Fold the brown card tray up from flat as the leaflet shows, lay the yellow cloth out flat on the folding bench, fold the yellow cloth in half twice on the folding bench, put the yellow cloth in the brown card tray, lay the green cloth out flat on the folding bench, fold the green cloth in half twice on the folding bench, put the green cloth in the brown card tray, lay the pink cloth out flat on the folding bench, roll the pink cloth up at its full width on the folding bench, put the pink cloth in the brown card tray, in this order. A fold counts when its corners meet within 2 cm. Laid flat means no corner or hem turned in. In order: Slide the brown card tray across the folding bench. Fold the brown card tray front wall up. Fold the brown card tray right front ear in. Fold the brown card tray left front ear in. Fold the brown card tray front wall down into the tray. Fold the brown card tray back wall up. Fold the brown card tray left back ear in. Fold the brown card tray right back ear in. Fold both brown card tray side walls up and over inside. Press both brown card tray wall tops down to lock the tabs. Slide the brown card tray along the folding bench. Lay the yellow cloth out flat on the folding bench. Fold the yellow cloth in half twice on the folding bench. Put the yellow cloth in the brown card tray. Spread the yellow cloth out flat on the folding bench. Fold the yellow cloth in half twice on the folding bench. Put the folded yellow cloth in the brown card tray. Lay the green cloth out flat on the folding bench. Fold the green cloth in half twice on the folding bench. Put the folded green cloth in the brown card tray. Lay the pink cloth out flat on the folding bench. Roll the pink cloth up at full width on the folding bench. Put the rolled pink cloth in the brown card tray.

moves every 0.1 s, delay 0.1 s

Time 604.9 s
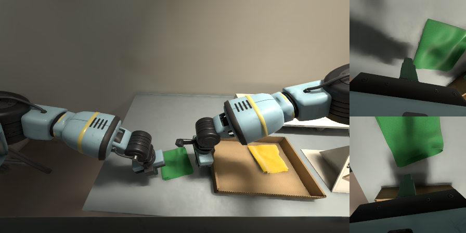C546 R525634309500600500487500599000e590536300 L480639301513599499597487522000e404551298 E500546

R499516500500496500500 L500509499
R498516499500496500500 L500509500
R498516500500497500500 L500509500e503503500
R498514500500497500500e498514500 L500508500e503502500
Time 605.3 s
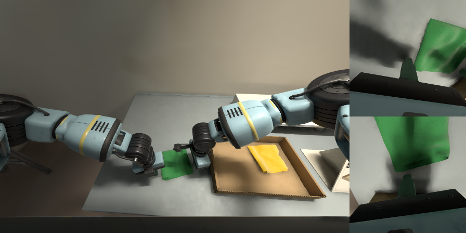C546 R524642310500600499480501598000e586542302 L480643301513599499597487522000e404553298 E500546

R498508500e502513499 L502505500e502502500
R498503498e503510500 L503503500e502502501
R497499500 L503500501e502500501
R497500499 L503500500e502500501
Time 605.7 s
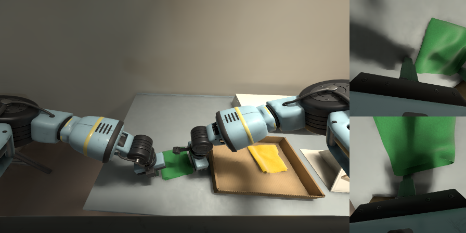C546 R523645310500600499478501598000e586547302 L480645301513599500597487522000e405554298 E500546

R497500499 L504500500500500499500e502500501
R497501499 L503500501
R497499499 L503500501
R497499499 L503500501
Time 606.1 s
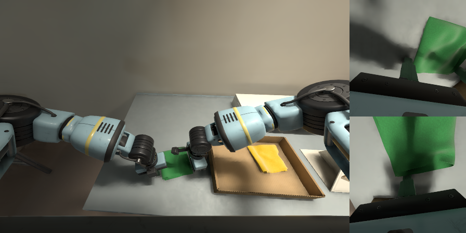C546 R521645310500600500478500598000e585548302 L482645301514599500597487522000e406554299 E500546

hold
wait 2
L501500500
L503500500
L504500500
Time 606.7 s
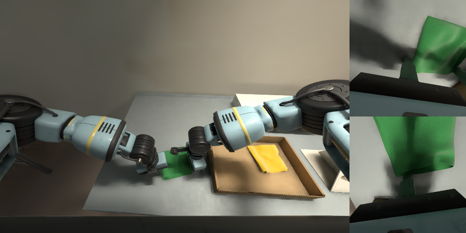C546 R521645309500600500478500598000e585548302 L482645302514599500597487522000e407555299 E500546

L503500501
L503499501
L502499501
L502500501
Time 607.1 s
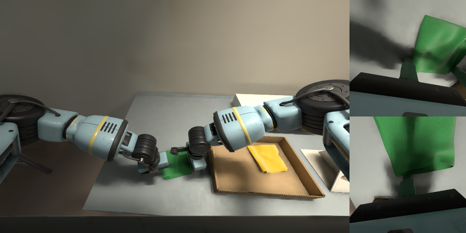C546 R521645309500600500478500598000e585548302 L484645302514599499597487522000e408555299 E500546

L502500501
hold
hold
hold
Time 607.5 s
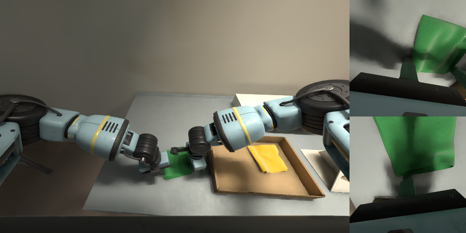C546 R521645309500600500478500598000e585548302 L485645302514599499597487522000e409555300 E500546

L500498500500500501500
L501495500500500502500
L501494500500500502500
L501494500500500502500
L503497500
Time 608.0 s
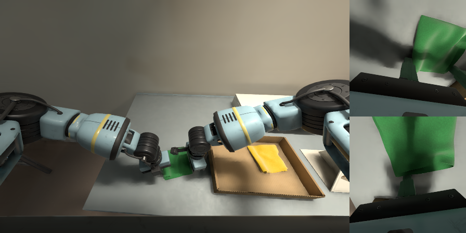C546 R521645309500600500478500598000e585548302 L485643302512599500597489522000e410554300 E500546

L505499501500500501500
L506500501
L505500501
L505500501
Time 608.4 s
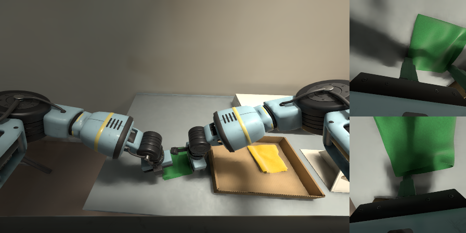C546 R521645309500600500478500598000e585548302 L487642302510600500597490522000e412553301 E500546

L505500501
L505501501500500498500
L505501502500500497500
L506501502500500497500
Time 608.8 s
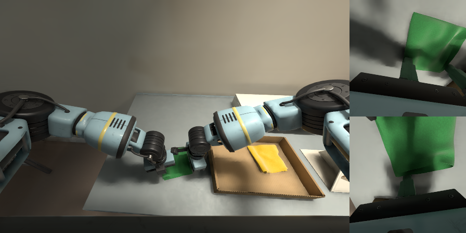C546 R521645309500600500478500598000e585548302 L489643303511599500597489522000e413554301 E500546

L506501501500500497500
L506501501500500497500
L506500502500500497500
L506500501500500496500
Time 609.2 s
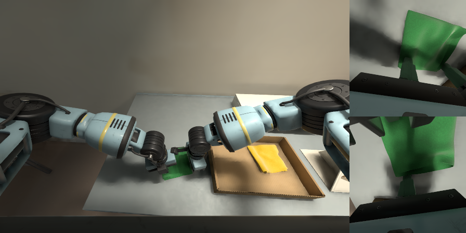C546 R521645309500600500478500598000e585548302 L492643304516599499596485522000e413555301 E500546

L505500501500500496500
L505500501500500496500
L505500501500500495500
L505501501500500495500
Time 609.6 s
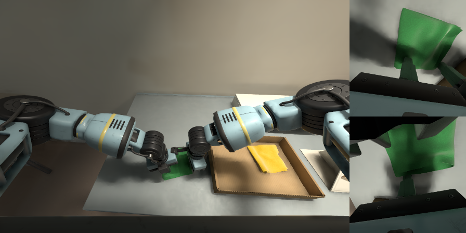C546 R521645309500600500478500598000e585548302 L494643304521598499595479522000e412556301 E500546

L505501501500500496500
hold
L501499500500500499500
hold
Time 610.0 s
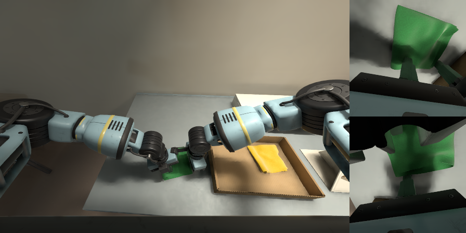C546 R521645309500600500478500598000e585548302 L496643305527596499594474522000e411558300 E500546

L500500500
L500500500
R502495501 L499495500500500501500
R504489501 L497489499500500502500
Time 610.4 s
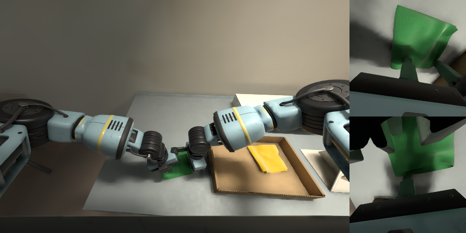C546 R521645309500600499478501598000e585548302 L496643304527596499594474522000e411558300 E500546

R505487502 L497486499500500502500
R504487502500500500514 L495486499500500502500
R500486504500500500510 L483483496500500503500e489482498
R495485506500500500513 L469480492500500504500
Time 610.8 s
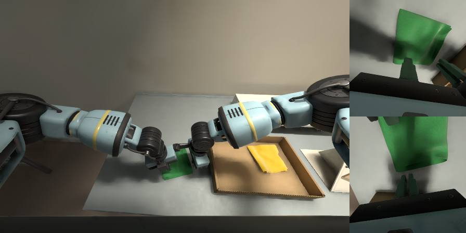C546 R523639310500600500478500598014e587544301 L493637304524597500595477522000e410554300 E500546

R493486506 L461479491500500505500
R493485506500500500516 L460479490500500505500
R493485506 L461480490499500505500
R492487506500500500509 L462481491499500505500
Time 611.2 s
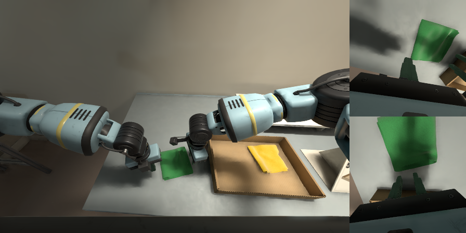C546 R520632313500600500478500598030e587541301 L477627300517599500596483522000e398545295 E500546

R488493506 L465482492500500505500e474483481
R484499507500500500509 L469484493500500504500e478485482
R482501508 L471485493500500504500e479488481
R483502507500500500508 L471486493499500504500e479491480
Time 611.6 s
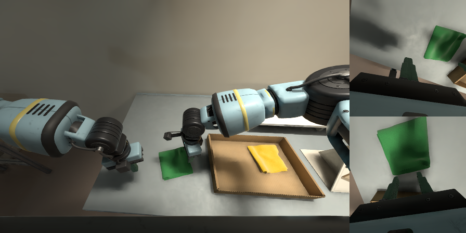C546 R514630316500600500478500598047e583540303 L462619296511599500597489522000e385538286 E500546

R482500508 L471484494500500504500e479490478
R483503507500500500508 L470486493500500504500e479493477
R482501509 L469484494500500504500e479493475
R482502508500500500509e482504503 L469485494499500504500e479496474
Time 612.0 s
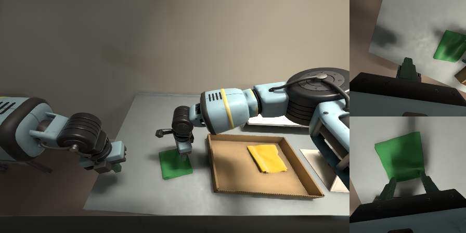C546 R506631320500600500478500598063e575542304 L449613293505600500597495522000e376534277 E500546

R481500509e481502502 L470484494499500504500e481497472
R482500508e482503501 L473485495500500504500e484497474
R490503503 L484492496
L495497499
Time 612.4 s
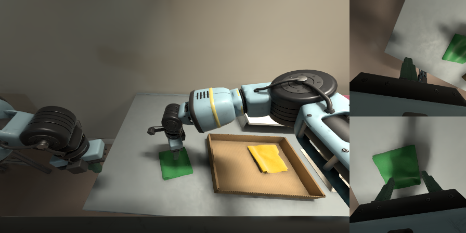C546 R499631323500600500478500598072e567544305 L436606291500600500598500522000e367533264 E500546

hold
hold
R503509502 L500500500
R505518503499500500500
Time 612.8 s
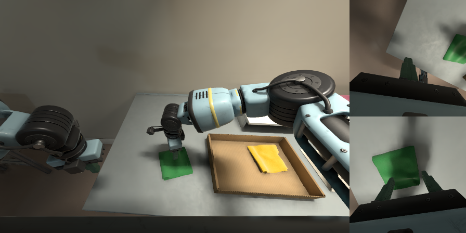C546 R498631323500600500478500598072e566544305 L436606291500600499598500522000e366533263 E500546

R506522503
R506520503499500500500
R503516501
R500511500
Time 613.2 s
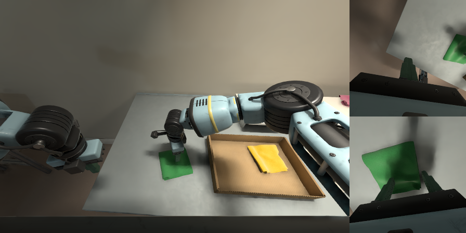C546 R501640324500600498478502598072e567550305 L436606291500600499598500522000e366533263 E500546

R499508500
R500508500
R500508500e497502500
R500507499500500500494
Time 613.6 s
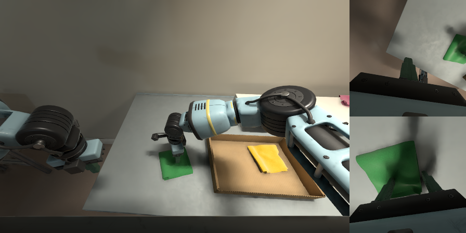C546 R501645324500600498478502598072e565553305 L436606291500600499598500522000e366533263 E500546

R499504499
R500503497500500500494
R500503496
R500503497500500500495
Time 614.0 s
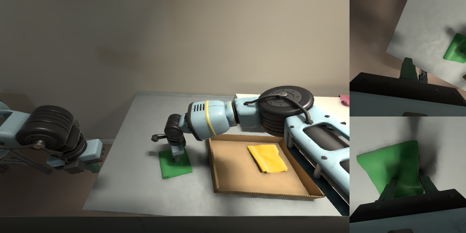C546 R501645323500600498478502597060e565553305 L436606291500600500598500522000e366533263 E500546

R500503496
R501503496501500501494
R501503496
R501503497500500500495
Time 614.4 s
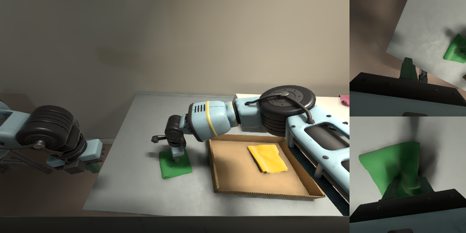C546 R501645322500600498478502597049e566553305 L436606291500600499598500522000e366533263 E500546

R501503496
R501503496500500500495
R501503496
R501503497501500500495
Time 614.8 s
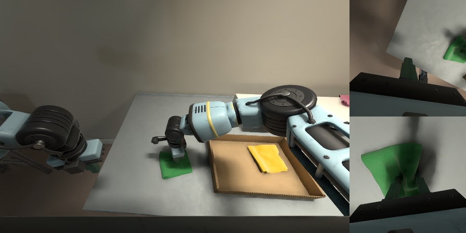C546 R501645321500600498478502597039e566552305 L436606291500600499598500522000e366533263 E500546

R502503496
R502503497500500500494
R502503496
R502503497
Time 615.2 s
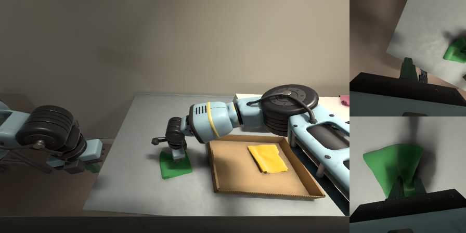C546 R501645320500600498478502597028e567552305 L436606291500600499598500522000e366533263 E500546

hold
R501503498
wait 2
R501503498500500500495
R501503496500500500490
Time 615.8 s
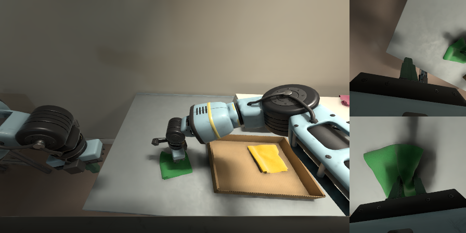C546 R501645319500600498478502597028e567552305 L436606291500600499598500522000e366533263 E500546

R501503496
R501503497500500500495
R502503496
R502503496499500499495
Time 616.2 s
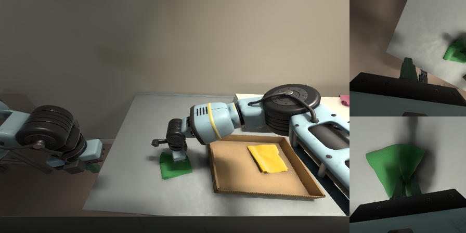C546 R502645318499600499478501597015e568552305 L436606291500600499598500522000e366533263 E500546

R502503496
R501503496500500500495
R502503496
R502502496
